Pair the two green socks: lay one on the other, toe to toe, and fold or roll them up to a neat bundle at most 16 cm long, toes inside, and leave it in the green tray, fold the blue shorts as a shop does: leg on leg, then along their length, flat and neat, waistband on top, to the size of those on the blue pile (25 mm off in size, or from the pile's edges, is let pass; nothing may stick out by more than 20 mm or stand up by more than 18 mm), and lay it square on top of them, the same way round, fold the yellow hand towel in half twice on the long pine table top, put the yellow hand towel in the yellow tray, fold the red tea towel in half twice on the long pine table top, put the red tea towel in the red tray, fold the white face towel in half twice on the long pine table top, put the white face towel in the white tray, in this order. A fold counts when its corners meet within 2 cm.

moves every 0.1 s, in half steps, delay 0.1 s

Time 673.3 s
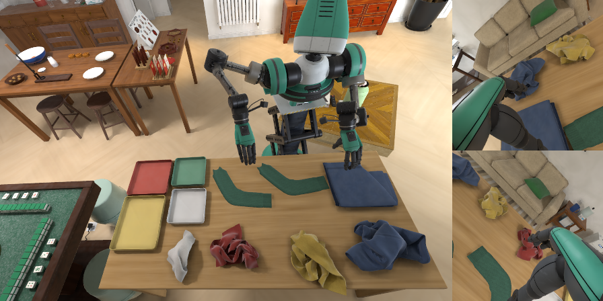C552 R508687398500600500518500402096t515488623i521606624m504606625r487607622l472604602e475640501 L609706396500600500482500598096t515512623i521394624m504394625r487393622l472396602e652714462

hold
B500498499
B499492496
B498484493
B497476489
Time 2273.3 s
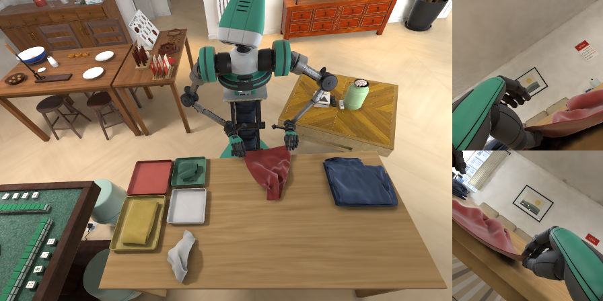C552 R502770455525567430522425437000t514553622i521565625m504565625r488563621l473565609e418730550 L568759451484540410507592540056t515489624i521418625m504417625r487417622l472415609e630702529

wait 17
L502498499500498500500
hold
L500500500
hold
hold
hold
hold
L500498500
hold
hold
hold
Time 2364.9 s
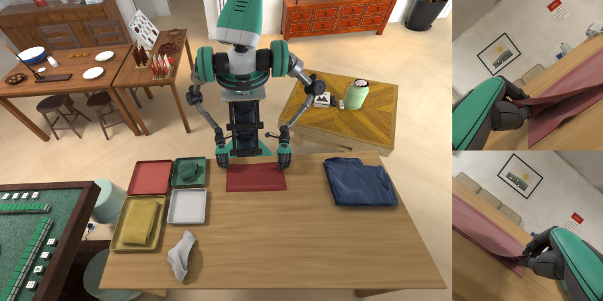C552 R477772437509574433509433427000t515555622i521569625m504567624r489562620l473568610e424734556 L554769429488574434513567573000t516443619i521428629m504431626r488436621l472434609e618717534

Rt501500500r500506501l500504499 Li500496500
Ri500502500m500504500r499506501l499503499
Rr499505500l499504499
Rr499505500l499505500 Li500496500
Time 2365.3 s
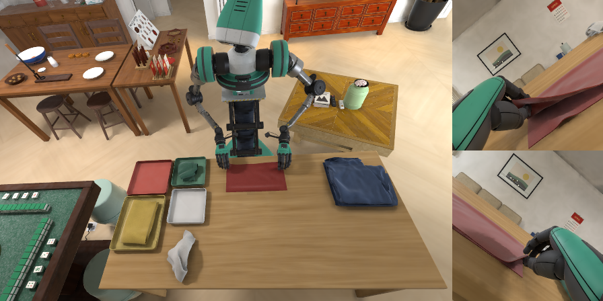C552 R477772437509574433509433427004t516556621i521575625m504573625r488569621l474573610e424734556 L554769429488574434513567573000t516441618i521426629m504431626r487431622l472429609e618717534

Rr500505500
hold
Li500496500
hold
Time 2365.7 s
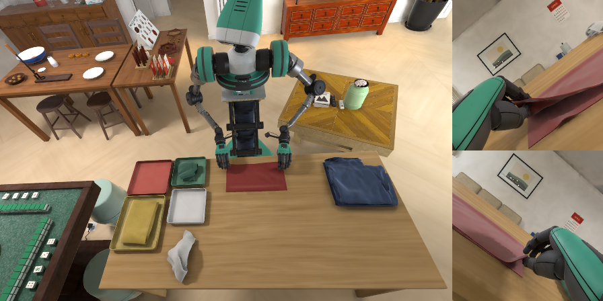C552 R477772437509574433509433427005t516555622i521575626m504575625r488575621l473578610e424734556 L554769429488574434513567573000t517440618i521424629m504431626r487431622l472429609e618717534

hold
R499500503 L499500503i500497500
R498500507 L500500506i500497500
R495500510 L500500513i500497500
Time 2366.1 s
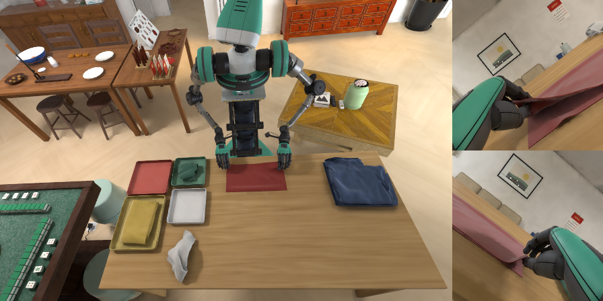C552 R477772437509574433509433427005t516555622i521575626m504575625r488575621l473578610e424734556 L554769429488574434513567573000t517440617i521420629m504431626r487431622l472429609e618717534

R495500515 L503500518i500497500e510490505
R495500521 L503500525i500497500
R496500525 L505500526i500497500
R495500526 L504500528i500497500
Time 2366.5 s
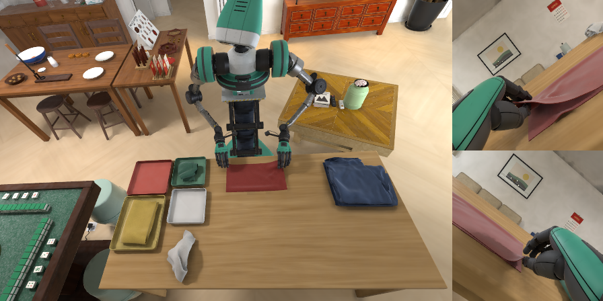C552 R476772440509574433509433427005t516555622i521575626m504575625r488575621l473578610e424733559 L555770433488574434513567573001t517440617i521417629m504431626r487431622l472429609e620715536

R493498528 L507498531i500497500
R490496531503500501500 L509496535i500497500
R489496534 L510496539502500499500
R490494536504500500500 L511494541504500499500i500498500
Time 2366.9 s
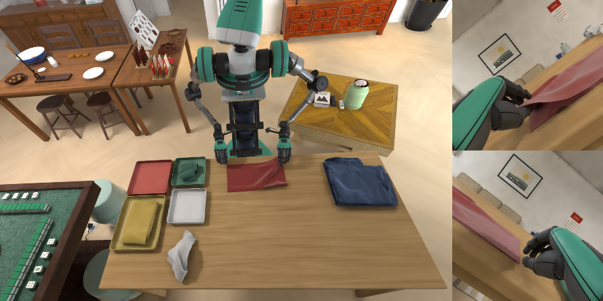C552 R474772446508575434509433426005t516555622i521575626m504575625r488575621l473578610e422731564 L556769440488574434513567573003t517440617i522413629m504431626r487431622l472429609e622712539

R491490533506502500500 L510490539506502498500i501500500
R490482531509502501500 L511482536510502498500i500501500
R491474527511502502500 L511476530512504498500i500499500
R491468522513504501500 L509470524512506498500
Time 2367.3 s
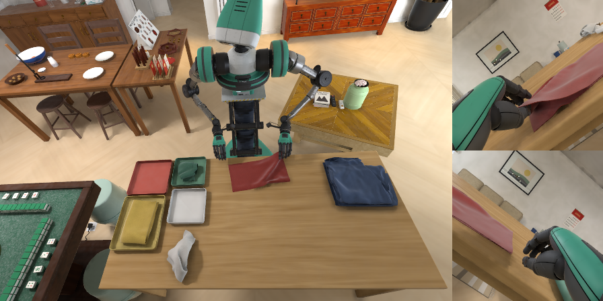C552 R472769453508577437509437423005t516555622i521575626m504575625r488575621l473578610e418726569 L558767448489577438514563576002t517440617i522414629m504431626r487431622l472429609e627705542

R495470515511504502500 L507470519512506498500
R497480510509504501500 L503478514508504499500
R498488505504502500500 L501488508506504498500
L501494502502502499500
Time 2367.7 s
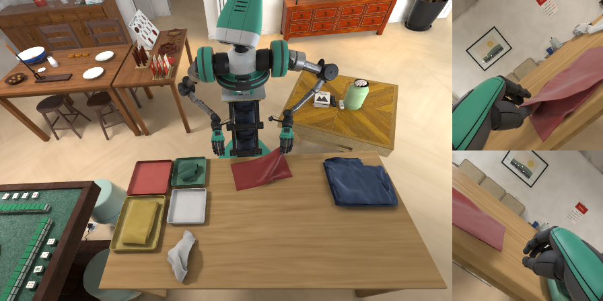C552 R471764457505582444507443418005t516555622i521575626m504575625r488575621l473578610e412723569 L560762453488582444518557580004t517440617i522411629m504431626r487431622l472429609e632694540

hold
hold
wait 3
L499498498
L498496494500498500500
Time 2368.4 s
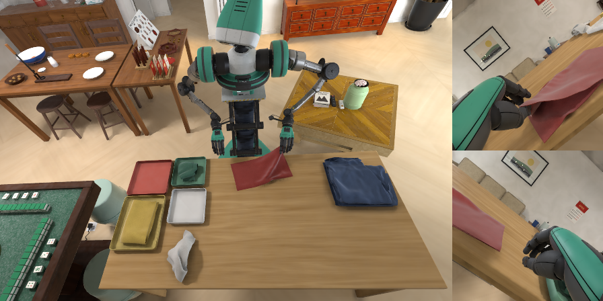C552 R470763458505583444507444418005t516555622i521575626m504575625r488575621l473578610e411722569 L560761453487583445519556580004t517440617i522411629m504431626r487431622l472429609e633693540

L498490490500496500500
L497486486500496500500
L493484481500494500500
L492482478500494500500
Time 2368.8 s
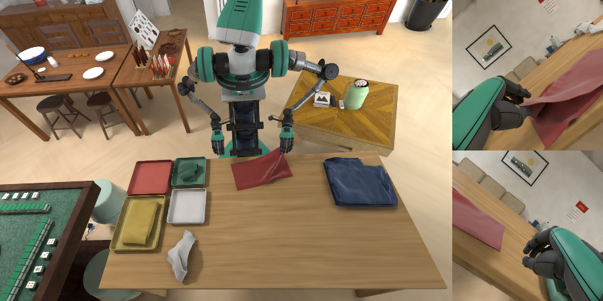C552 R470763458505583444507444418005t516555622i521575626m504575625r488575621l473578610e411722569 L559759450489583445517556581004t517440617i522411629m504431626r487431622l472429609e632694540

L491482476500492500500
L491484476500492500500
L490486474500494500500
L490486474502494499500
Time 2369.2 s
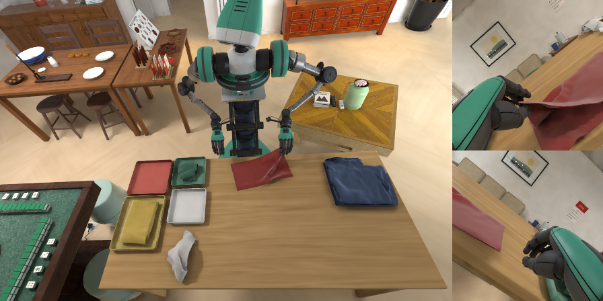C552 R470763458505583444507444418005t516555622i521575626m504575625r488575621l473578610e411722569 L558756445492583444512556582004t517440617i522411629m504431626r487431622l472429609e630699538

L490488474502494499500
L488490474502494499500e489518481
L489492476503494501500e489518481
L490492480503496501500
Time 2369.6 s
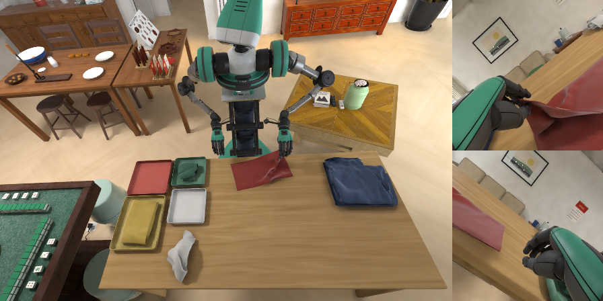C552 R470763458505583444507444418005t516555622i521575626m504575625r488575621l473578610e412722569 L555753440494584445509555583004t517440617i522411629m504431626r487431622l472429609e628703535

L493496488502498499500
L495496491
hold
hold
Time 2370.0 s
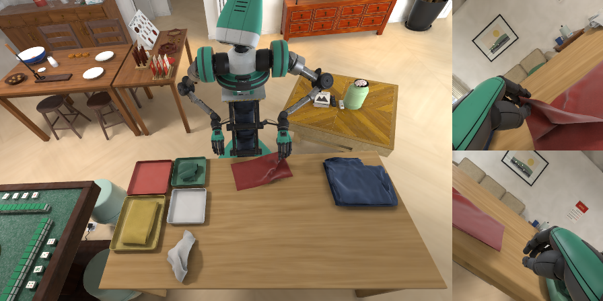C552 R470763458505583444507444418005t516555622i521575626m504575625r488575621l473578610e411722569 L554753437495584446508554584004t517440617i522411629m504431626r487431622l472429609e626706533

hold
L501502502
L503504503
L507510506498500501500
L510514509
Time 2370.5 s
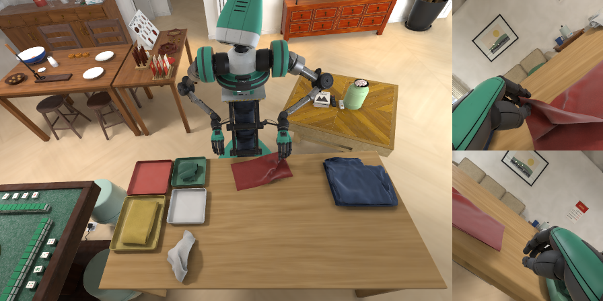C552 R470763458505583444507444418005t516555622i521575626m504575625r488575621l473578610e411722569 L554753437495584446508554584004t517440617i522411629m504431626r487431622l472429609e626706533

L511518513496500500500
L513520512494500500500
L514524514494500500500
L512524515494500500500
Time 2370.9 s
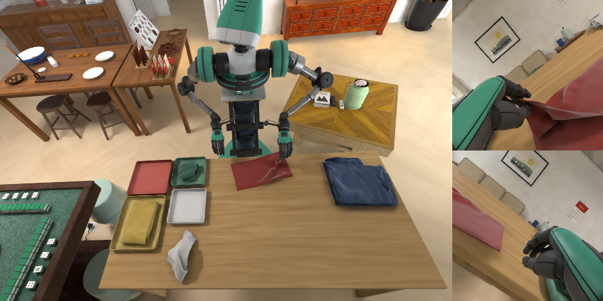C552 R470763458505583444507444418005t516555622i521575626m504575625r488575621l473578610e411722569 L557757439495583444507556582004t517440617i522411629m504431626r487431622l472429609e627706536

L510524515
L510526515496498501500
L510526515494498500500
L508524516494498500500
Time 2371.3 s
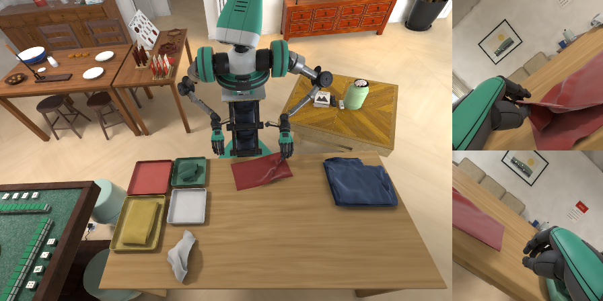C552 R470763458505583444507444418005t516555622i521575626m504575625r488575621l473578610e411722569 L559762442495580441507560580004t517440617i522411629m504431626r487431622l472429609e627706539

L506524517496498500500
L506522517496496500500
L506522515496496501500
L503518514496498501500
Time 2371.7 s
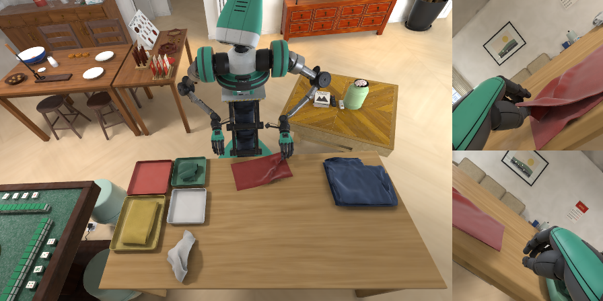C552 R470763458505583444507444418005t516555622i521575626m504575625r488575621l473578610e411722569 L561767446496578437505563578004t517440617i522411629m504431626r487431622l472429609e625708542

L503512509
L502506506497498499500
L501502502
hold
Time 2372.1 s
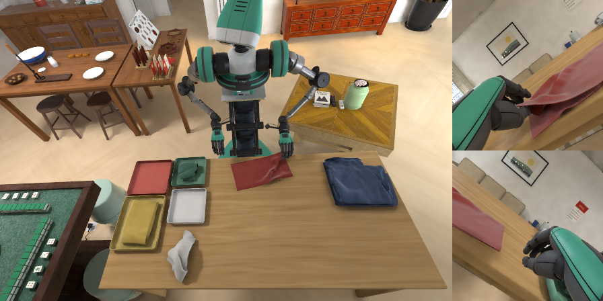C552 R470763458505583444507444418005t516555622i521575626m504575625r488575621l473578610e411722569 L561770448497576436504565576004t517440617i522411629m504431626r487431622l472429609e625709543

L500500500
hold
Lt499515505i499488497m500502500r500502500l500502500
Lt498533507i499493497
L501498497i499498497
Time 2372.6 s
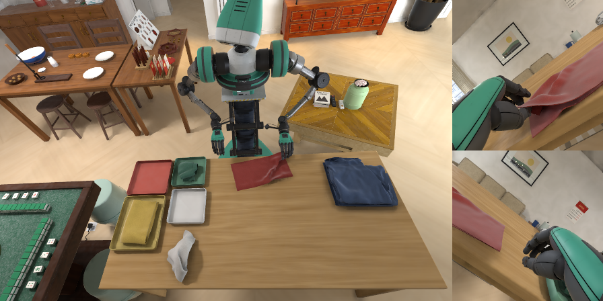C552 R470763458505583444507444418005t516555622i521575626m504575625r488575621l473578610e411722569 L561770448497576435504565576012t516446620i521407628m504432626r487432622l472430609e624709543

L503496497i500502498
L505496496
L505496496i500505499
L506494493i500510499
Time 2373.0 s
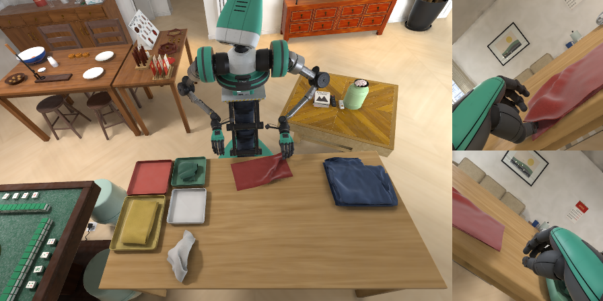C552 R470763458505583444507444418005t516555622i521575626m504575625r488575621l473578610e411722569 L562769447497576435504565576035t515471624i521408626m504433626r487433622l472431609e625709543

L505494492i500511500
L505494492i500511500
L506496493i500512500
L505496496i500512500
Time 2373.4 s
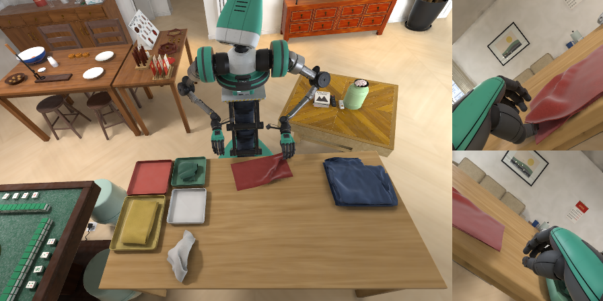C552 R470763458505583444507444418005t516555622i521575626m504575625r488575621l473578610e411722569 L563768446497576435504565576030t515472624i521421625m504433626r487433622l472431609e625708543

L503496497i500502500m500502499r500501500l500501500
Lt501492499i500500499m500504499r500502500l500502500
Lt500501500i500502500m499500500r501500500l500500499
Lt500499500i500503500m499500500r500502500l500502500
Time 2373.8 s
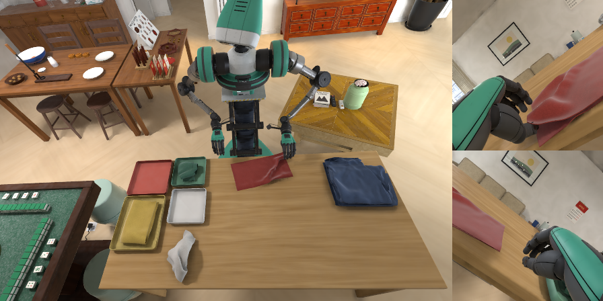C552 R470763458505583444507444418005t516555622i521575626m504575625r488575621l473578610e411722569 L564768445497576435504565576023t515469624i521427625m504436625r487434622l472432609e626708542

Lt500495499i500506500m500501500r500503500l500503500
Lt500502500i500504500m500499500r500499500l500499500
hold
Ll500497500
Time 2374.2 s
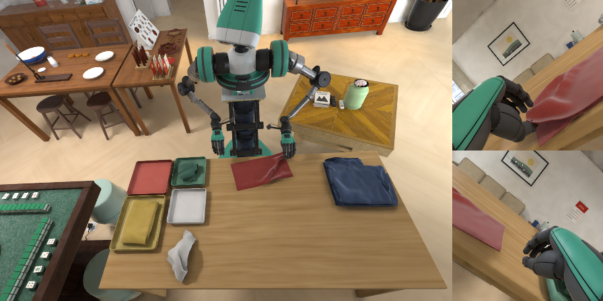C552 R470763458505583444507444418005t516555622i521575626m504575625r488575621l473578610e411722569 L564768445497576435504565576020t515469624i521433625m504435625r488435622l472433609e626708542

hold
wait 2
L503500501
L507500502
L512500504
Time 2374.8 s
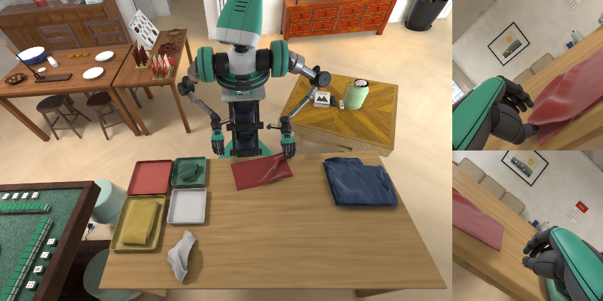C552 R470763458505583444507444418005t516555622i521575626m504575625r488575621l473578610e411722569 L564768445497576435504565576024t515473624i521434625m504434625r488433622l472431609e626708542

L515500505
L519498506
L522498507
L526500507
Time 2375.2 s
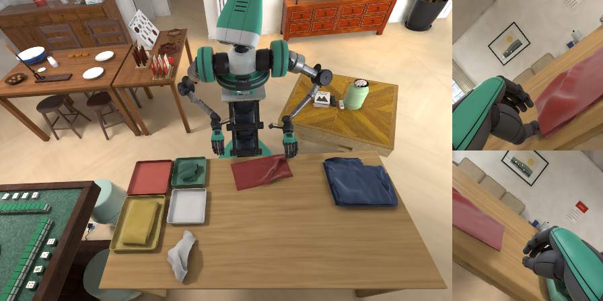C552 R470763458505583444507444418005t516555622i521575626m504575625r488575621l473578610e411722569 L568768446497576435504565576024t515473624i521434625m504434625r488433622l472431609e627705543

L530498506503498501500
L534494506506496500500
L529488504511496500500
L522484500515494499500
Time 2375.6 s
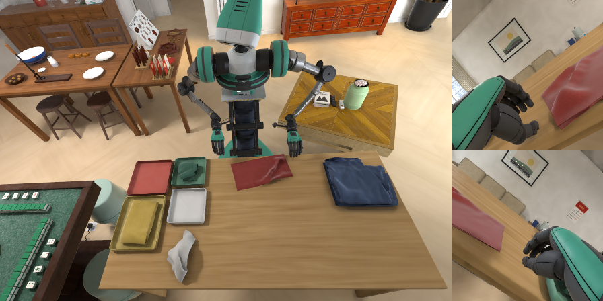C552 R470763458505583444507444418005t516555622i521575626m504575625r488575621l473578610e411722569 L574767448498578438503562578024t515473624i521434625m504434625r488433622l472431609e630699543

L511474496519490499500
L501464491522488500500
L496460489522488500500
L494462489522490500500
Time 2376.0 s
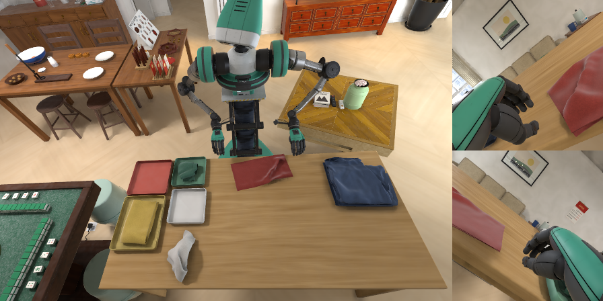C552 R470763458505583444507444418005t516555622i521575626m504575625r488575621l473578610e411722569 L576761447501586449497551586024t515473624i521434625m504434625r488433622l472431609e633692540

L495472491517492500500
L495480493511496500500
hold
hold
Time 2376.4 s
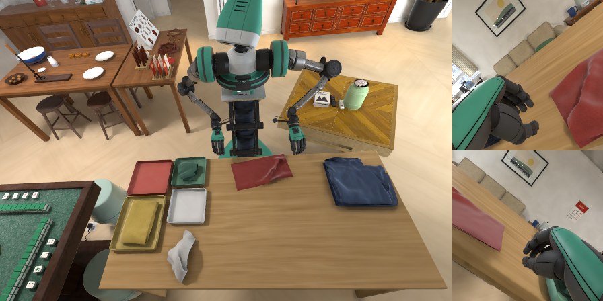C552 R470763458505583444507444418005t516555622i521575626m504575625r488575621l473578610e411722569 L575756446503591459492541591024t515473624i521434625m504434625r488433622l472431609e634690537

hold
R502498495503498501500t499481503i500491500m500491500r500491500l500491500 L497498499502498499500t500506500i500494500m500494500r500495500l500494500
R507494489505494502500t499466503i500497500m500497500r500497500l500497500 L491498499504496500500t500508500i500492500m500492500r500492500l500492500
R511488479509490501500t500469502i500501500m500501500r500501500l500501500 L482498498507494502500
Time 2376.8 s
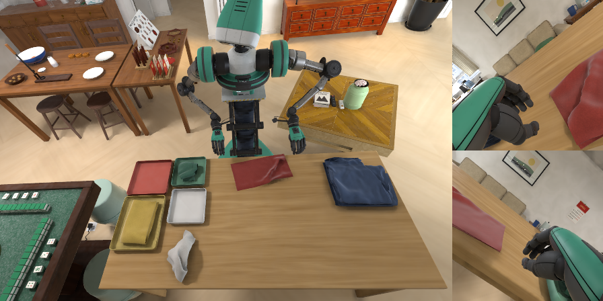C552 R471763457505583445508445417008t515548623i521571626m504571625r488572622l472574610e411723568 L575756446504591460492541591029t515475624i521431625m504431625r488431622l472428609e634690537

R514484469511486502500t500478500 L475500496509492501500e488532490
R521482460516482503500 L468500495511490502500e479546484
R526484454518480504500 L464500494513488501500
R527486453519478506500 L462502495514488503500
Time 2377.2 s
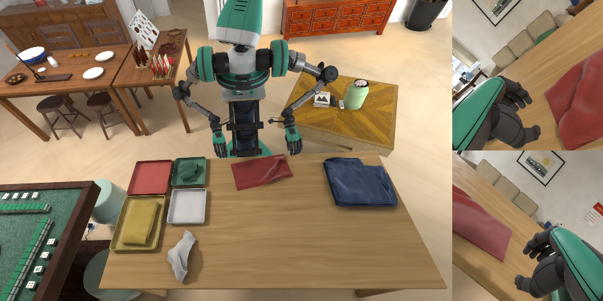C552 R475760450509588454519453414039t515520624i521574626m504575625r488575622l473577610e405722555 L569756445505594467485533593040t515480624i521426625m504426625r488425622l472423609e631697535

R529484453519476506500 L461500493514488503500
R529488453519474506500 L460502491514486503500
R529490453517474506500 L460502491512486504500
R529494453517476506500 L461502493512486504500
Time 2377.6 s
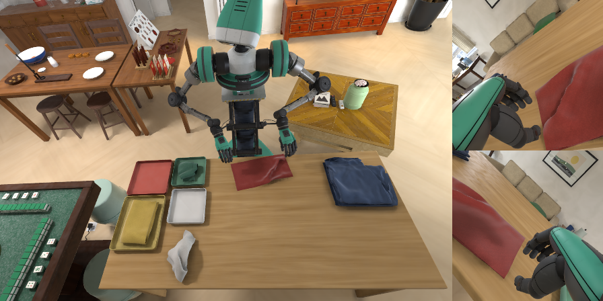C552 R481758441512594469536467413040t515520624i521575626m504575625r488575622l473577610e402719535 L561757444505597477475523594040t515480624i521426625m504426625r488425622l472423609e623710530

R531496452517476506500 L461504493511486502500
R533496451515474507500 L461506493511486502500
R536496453513474506500 L460506491510484505500
R539502449514472508500 L458508490510482505500
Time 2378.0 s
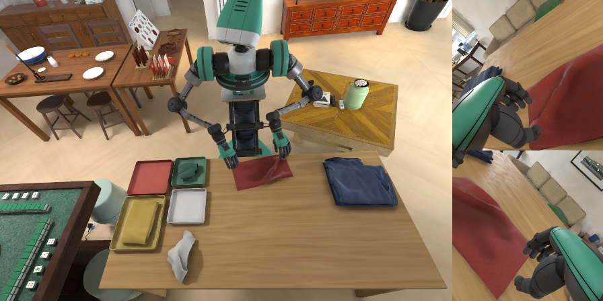C552 R488757431511598482553479418040t515519624i521575626m504575625r488575622l473577610e405717517 L553758443505599486465515592040t515480624i521426625m504426625r488425622l472423609e612720524

R544510447514468510500 L455510489510480505500
R548514446513466512500 L455514487511480507500
R547518448511468513500 L456516486511480507500e440522465
R541520455509472512500 L462520489508482505500
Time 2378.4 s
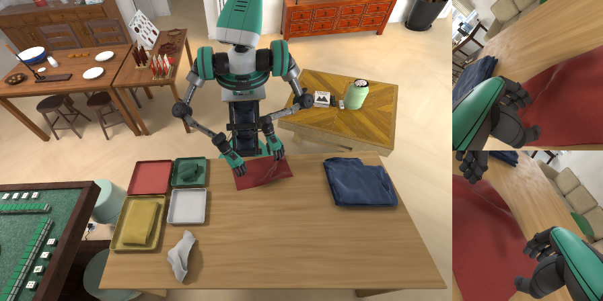C552 R497760420505600494572492431040t515520624i521575626m504575625r488575622l473577610e415714500 L543761441502600495451505587040t515480624i521426625m504426625r488425622l472423609e599728518

R534522464507476508500 L469522492506484504500
R522522479504484505500 L481522494503490503500
R510522492 L492520496503496501500
R504524499500498500500 L498522501
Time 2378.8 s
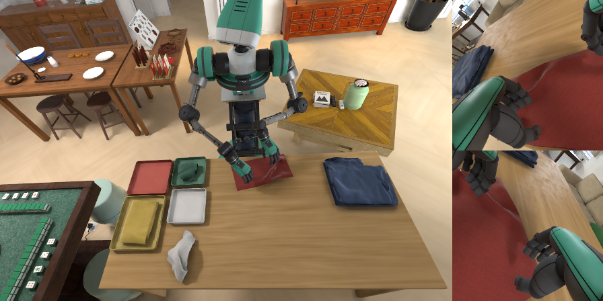C552 R503765413500600500582500443040t515520624i521575626m504575625r488575622l473577610e428712490 L537765439500600499443500582040t515480624i521426625m504426625r488425622l472423609e589731514

R500524500 L501524502
R500522500 L500522500
R500518500 L500518500
R500514500 L500514500
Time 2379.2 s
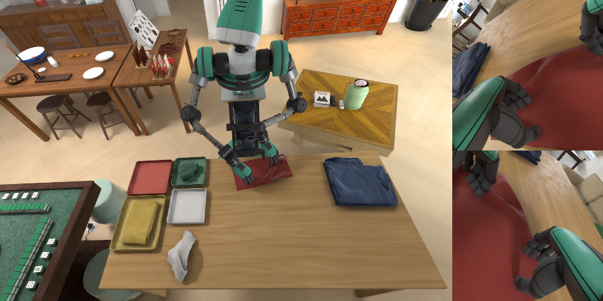C552 R503770413500600500582500443040t515520624i521575626m504575625r488575622l473577610e430713490 L537770439500600500443500582040t515480624i521426625m504426625r488425622l472423609e589731514

R500508500 L500508500
hold
hold
L500502500
R498500501500502500500
